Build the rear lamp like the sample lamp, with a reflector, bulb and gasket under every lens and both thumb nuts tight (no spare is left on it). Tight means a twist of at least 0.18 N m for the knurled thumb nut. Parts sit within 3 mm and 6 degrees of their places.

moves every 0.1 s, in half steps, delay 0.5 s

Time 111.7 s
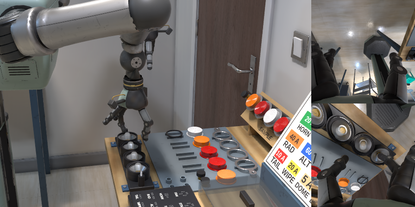C522 R485640549500600500423500564070t500455645i523602629m500543646r477602629e494536486 L491614652500600500510500401126t500576645i523400631m500426647r477400631e433523694

R560514566502508498500e503518576
R545532549502508498500
R526552526502506498500
R510548507
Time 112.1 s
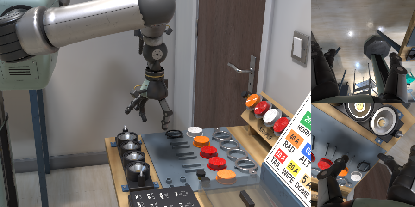C522 R502640567499600500428500569070t500455645i523602629m500543646r477602629e496538503 L491614652500600500510500401126t500576645i523400631m500426647r477400631e433523694

R500522500
hold
hold
hold
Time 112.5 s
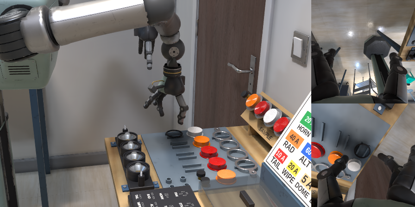C522 R513645580499600500432500574070t500455645i523602629m500543646r477602629e497543516 L491614652500600500510500401126t500576645i523400631m500426647r477400631e434522694

R500516498500502500500
R502532498
R502530496
R502520496
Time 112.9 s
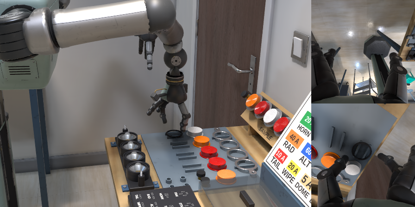C522 R514650581500600500433500574070t500455645i523602629m500543646r477602629e497545516 L491614652500600500510500401126t500576645i523400631m500426647r477400631e433522694

R500512498
R498508500
R498506498
R498504498
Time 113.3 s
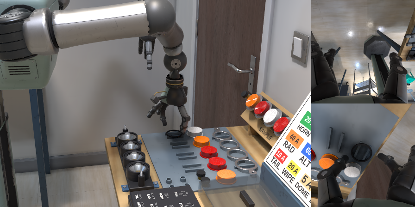C522 R515654581500600500433500575070t500455645i523602629m500543646r477602629e497549517 L491614652500600500510500401126t500576645i523400631m500426647r477400631e434522694

hold
hold
hold
Rt500503500m500496500
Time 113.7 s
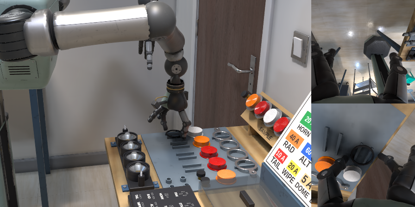C522 R515657581500600500433500575070t500455645i523602629m500543646r477602629e497550517 L491614652500600500510500401126t500576645i523400631m500426647r477400631e433522694

Rt500505500m500495500
Rm500495500
Rt500505500m500495500
Rt500505500m500495500
Rt500505500m500495500
Rt500505500m500495500
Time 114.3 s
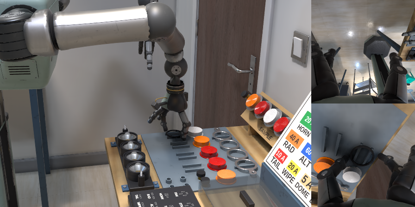C522 R515658581500600500433500575066t500457645i523602629m500541646r477602629e497551518 L491614652500600500510500401126t500576645i523400631m500426647r477400631e434522694

Rt500502500i500500501m500497500
Ri500497503m500496499r500496503
Ri500496504r500496504
Rt500503499i500494505m500495499r500495504
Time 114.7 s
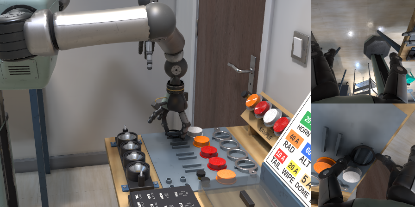C522 R515658581500600500433500575056t500462645i523602629m500536647r477602629e497551518 L491614652500600500510500401126t500576645i523400631m500426647r477400631e434522694

Rr500495504
hold
Ri500497502r500497503
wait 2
R498470498i500498501r500501499
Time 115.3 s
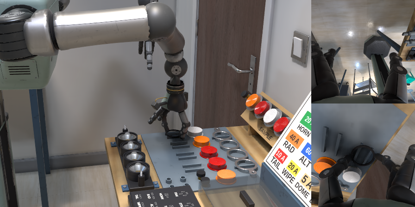C522 R515658581500600500433500575056t500462645i523598633m500535646r477598633e497551518 L491614652500600500510500401126t500576645i523400631m500426647r477400631e434522694

R498440498
R494428496
R483436489500498500500r500500499e493456486
R460450476500496500500r500498501
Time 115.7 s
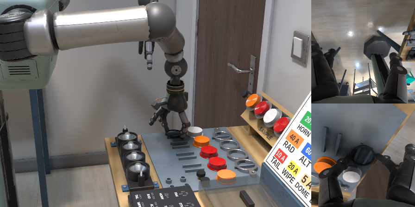C522 R515658581500600500433500575056t500462645i523594636m500535646r477595636e497551518 L491614652500600500510500401126t500576645i523400631m500426647r477400631e434522694

R433468460
R417482451500496500500
R411494449500494500500
R409498450500494500500
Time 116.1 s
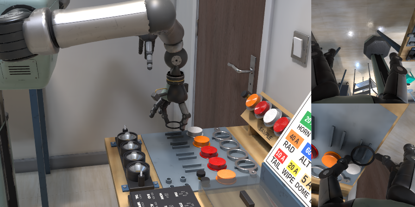C522 R514646581500600500433500574056t500462645i523593637m500535646r477596635e496542514 L491614652500600500510500401126t500576645i523400631m500426647r477400631e433523694

R407500450498494502500e498494468
R413504453498494502500e499496478
R427512460e501506484
R450522473500498502500
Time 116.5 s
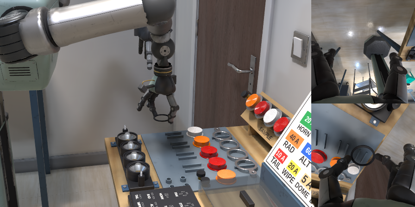C522 R500640572501600500431500572056t500462645i523593637m500535646r477594636e496538503 L491614652500600500510500401126t500576645i523400631m500426647r477400631e433523694

R473528486500498502500
R490524495
R496516498
R498510498
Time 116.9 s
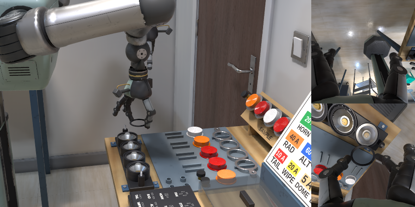C522 R481641563501600500428500569056t500462645i523593637m500535646r477593636e496538498 L491614652500600500510500401126t500576645i523400631m500426647r477400631e433523694

R496506498
hold
hold
hold
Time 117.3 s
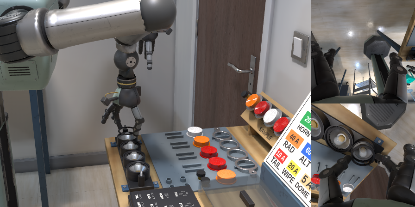C522 R476646560500600500427500569056t500462645i523593637m500535646r477593636e497542498 L491614652500600500510500401126t500576645i523400631m500426647r477400631e433523694

Rt500501500m500498500
Rt500501500m500499500
Rt500499500m500501500
Rt500499500
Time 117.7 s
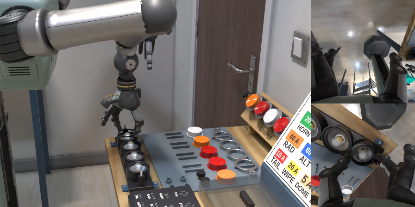C522 R476647560500600500427500568056t500462645i523593637m500536646r477593636e497543498 L491614652500600500510500401126t500576645i523400631m500426647r477400631e433523694

Rt500498500m500501500
Rt500498500m500501500
Rt500496500m500503500
Rt500497500i500501499m500504500r500501499
Ri500505496r500505496
Ri500507495r500507495
R508484494500498498500
R521456487i500505497r500505496
R547452475500496500500i500504497
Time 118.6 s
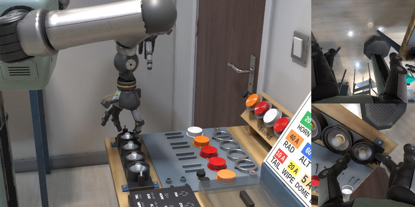C522 R476647560500600500427500568061t500459645i523593637m500538646r477593636e497543498 L491614652500600500510500401126t500576645i523400631m500426647r477400631e433523694

R574474463500494500500
R593494454500494500500e489492445
R601500454500494500500e489496453
R603500455500494500500e492498462
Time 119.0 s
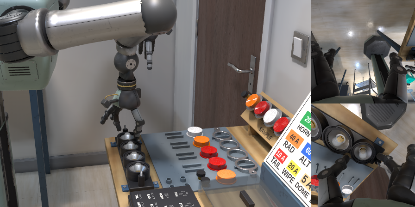C522 R477645559500600500427501568065t500458645i523599632m500541646r477600631e496540496 L491614652500600500510500401126t500576645i523400631m500426647r477400631e433523694

R605502453500492500500e492502472
R601500454500492498500e495502482
R601498452500494498500e497502490
R601498452500494498500e502502500
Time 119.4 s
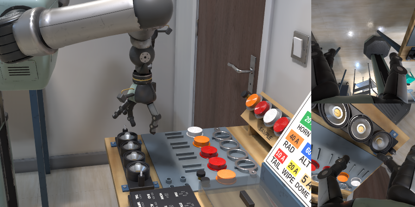C522 R494640552500600500424500565065t500458645i523603629m500541646r477602629e493537484 L491614652500600500510500401126t500576645i523400631m500426647r477400631e433523694

R599502454500494498500e505506510
R594508458500494500500e507510520
R588514460500494500500
R564528468500494498500
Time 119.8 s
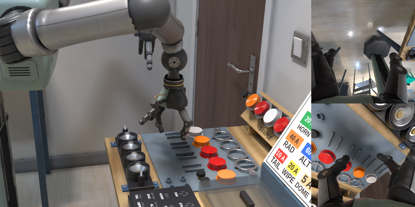C522 R517640542500600500420500561065t500458645i523603629m500541646r477602629e492537479 L491614652500600500510500401126t500576645i523400631m500426647r477400631e433523694

R531548482
R507546492500498498500
R498520498500498498500
R496502500
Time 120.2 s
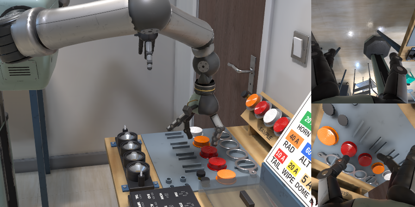C522 R538642532499600500418499557065t500457645i523603629m500541646r477602629e493539483 L491614652500600500510500401126t500576645i523400631m500426647r477400631e433523694

hold
R498498498
R498506498
R500520496
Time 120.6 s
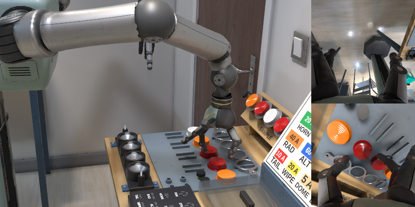C522 R545650529499600500416500555065t500457645i523603629m500541646r477602629e495544484 L491614652500600500510500401126t500576645i523400631m500426647r477400631e433523694

R498526496
R496522496
R498514498
R498508498
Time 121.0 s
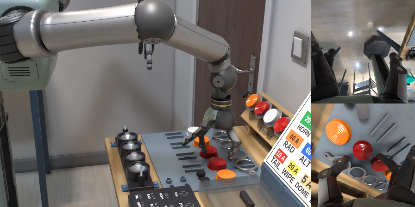C522 R545650529500600500416500554065t500457645i523603629m500541646r477602629e495544484 L491614652500600500510500401126t500576645i523400631m500426647r477400631e433523694

R498504500
R498502498
R498502498
hold
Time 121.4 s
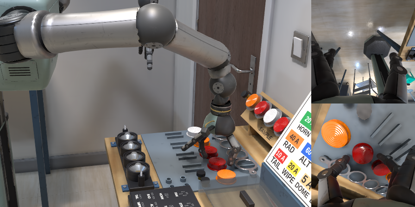C522 R545655528500600500416500554065t500457645i523603629m500541646r477602629e496547485 L491614652500600500510500401126t500576645i523400631m500426647r477400631e433523694

hold
hold
Rt500503500m500496500
Rt500505500m500495500
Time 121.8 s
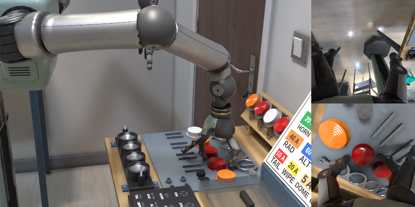C522 R545657529500600500416500554065t500457645i523603629m500541646r477602629e496548485 L491614652500600500510500401126t500576645i523400631m500426647r477400631e433523694

hold
Rt500505500m500495500
Rt500505500m500495500
Rt500505500m500495500
Rt500505500m500495500
Rt500505500m500495500
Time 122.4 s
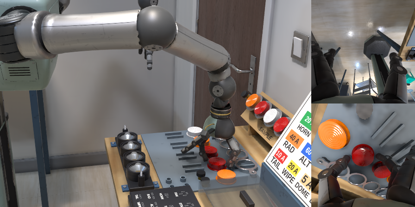C522 R545657529500600500416500554058t500461645i523603629m500536646r477602629e496548485 L491614652500600500510500401126t500576645i523400631m500426647r477400631e433523694

Rt500501500m500498500
Rt500504499i500498502m500493499r500497503
Ri500495504r500494505
Rt500505499i500494505m500492498
Ri500494505r500494505
Ri500494505m500493499r500494505
Ri500494504r500494505
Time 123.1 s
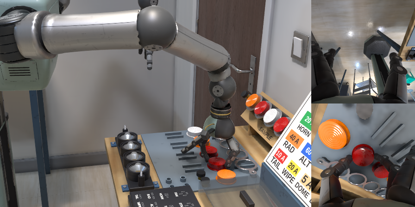C522 R545657529500600500416500554048t500466645i523603629m500532647r477602629e496548485 L491614652500600500510500401126t500576645i523400631m500426647r477400631e433523694

Ri500497502r500497502
Rr500500499
R496484498i500497502
R496456498
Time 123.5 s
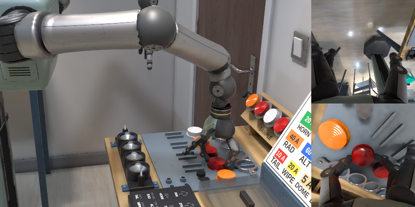C522 R545657529500600500416500554047t500466645i523597634m500531646r477596635e496548485 L491614652500600500510500401126t500576645i523400631m500426647r477400631e433523694

R496436496
R494430496
R481438491e489460487
R457450487e482462469
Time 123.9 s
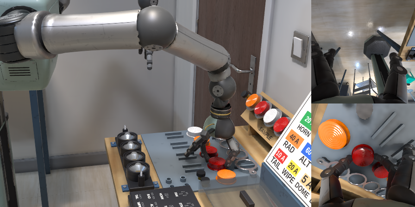C522 R545657528500600500416500554047t500466645i523592637m500531647r477590639e495547485 L491614652500600500510500401126t500576645i523400631m500426647r477400631e433523694

R433470478e477476451
R414484471e472486438
R406494470e470492436
R402498470e470498440
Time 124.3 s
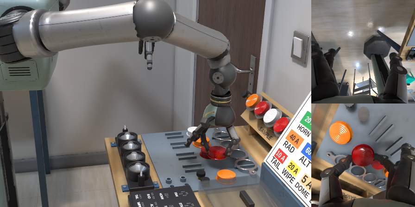C522 R544643528500600500416500554047t500466645i523589639m500531647r477589640e493539481 L491614652500600500510500401126t500576645i523400631m500426647r477400631e433523694

R400498470e468500442
R398496470e464500444
R396498468e465502446
R396498468e465504448
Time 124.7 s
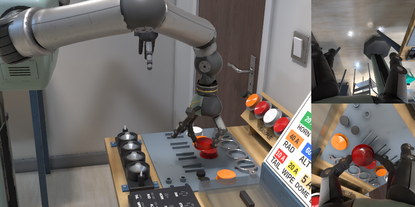C522 R529638523501600500416501554047t500466645i523589640m500531647r477589640e487535468 L491614652500600500510500401126t500576645i523400631m500426647r477400631e433523694

R404502470e467506456
R416512473
R441516480
R467522486
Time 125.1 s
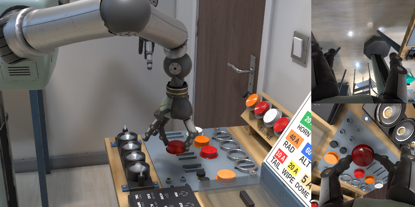C522 R507638517501600500416501554047t500466645i523589640m500531647r477589640e478535454 L491614652500600500510500401126t500576645i523400631m500426647r477400631e433523694

R488524493
R496518498
R498512500
R498506498
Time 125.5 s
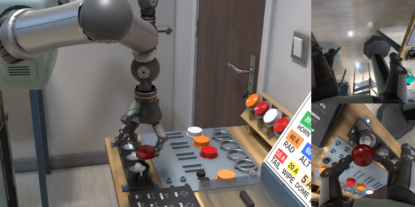C522 R488639511501600500416500554047t500466645i523589640m500531647r477589640e472537446 L491614652500600500510500401126t500576645i523400631m500426647r477400631e434523694

R498502498
hold
hold
hold
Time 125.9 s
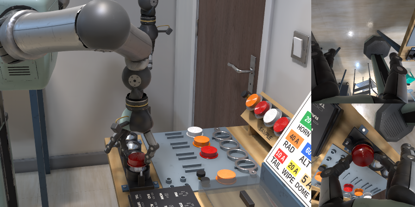C522 R486644510500600500416500554047t500466645i523589640m500531647r477589640e473540445 L491614652500600500510500401126t500576645i523400631m500426647r477400631e434523694

R498502500
R498504500
R498506498
R498508498
R498508498
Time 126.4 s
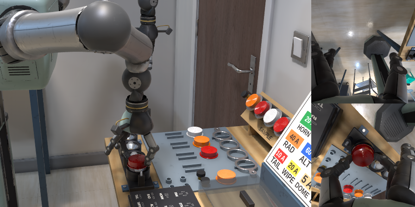C522 R486644510500600500416500554047t500466645i523589640m500531647r477589640e473540445 L491614652500600500510500401126t500576645i523400631m500426647r477400631e434523694

R498508500
R498506500
hold
hold
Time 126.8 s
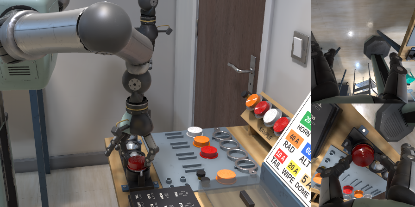C522 R486646510500600500416500554047t500466645i523589640m500531647r477589640e473541446 L491614652500600500510500401126t500576645i523400631m500426647r477400631e434523694

Rt500503500m500495499r500504497
Rt500501500m500498500r500501499
Rt500499500m500501500r500501500
hold
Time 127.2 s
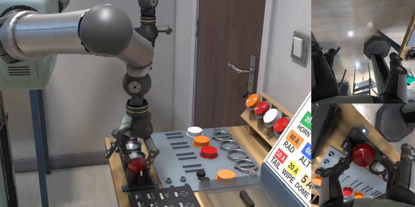C522 R486647510500600500416500554047t500466645i523589640m500531647r477589640e473542446 L491614652500600500510500401126t500576645i523400631m500426647r477400631e434523694

Rt500499500m500502500
Rt500499500
Rt500496500m500503500r500499501
Rt500493500i500504497m500507500r500504497
Rt500492500i500509494m500508500r500509494
Rt500495500i500511492
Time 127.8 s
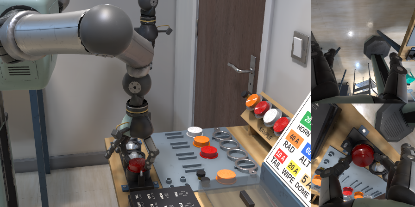C522 R486647510500600500416500554049t500465645i523589640m500532647r477588640e473542446 L491614652500600500510500401126t500576645i523400631m500426647r477400631e434523694

Ri500509493r500508493
Ri500506495
R498496500
R505474510i500503497r500504496
R513452523i500502498e507466522
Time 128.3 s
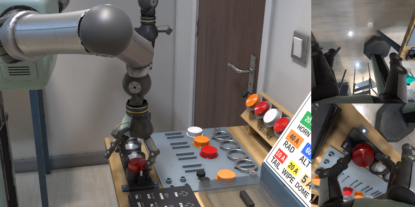C522 R486647510500600500416500554062t500459645i523594636m500539647r477594636e473542446 L491614652500600500510500401126t500576645i523400631m500426647r477400631e434523694

R531460550500498500500r500505496e531466550
R547482575i500502498e553478575
R554496587500498500500e560488590
R556500589500496500500r500504496
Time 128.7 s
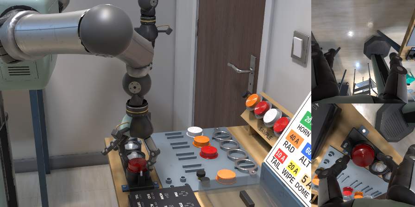C522 R486647510500600500416500554065t500458645i523601630m500540647r477596635e474541446 L491614652500600500510500401126t500576645i523400631m500426647r477400631e434523694

R553500585r500503497
R549498581
R551496581502498498500
R551496583500496498500r500503498
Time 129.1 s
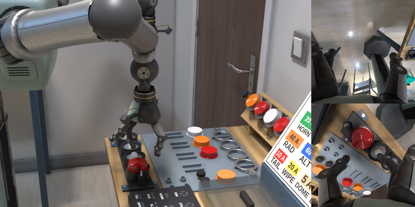C522 R494640522500600500416500554065t500458645i523601631m500540647r477599633e483535460 L491614652500600500510500401126t500576645i523400631m500426647r477400631e434523694

R553496585500496498500e524502593
R551498585r500504497e518504593
R551500585502498500500r500502498e514508591
R551500583502496500500
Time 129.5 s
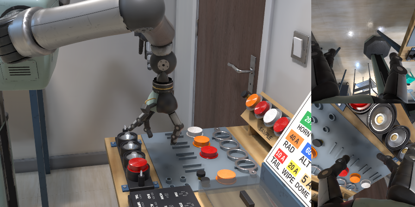C522 R506640541500600500415500552065t500458645i523601631m500540647r477599632e491535479 L491614652500600500510500401126t500576645i523400631m500426647r477400631e433523694

R553498583
R549504581500498498500r500502498
R543512573500498498500r500503497
R536522560502496498500
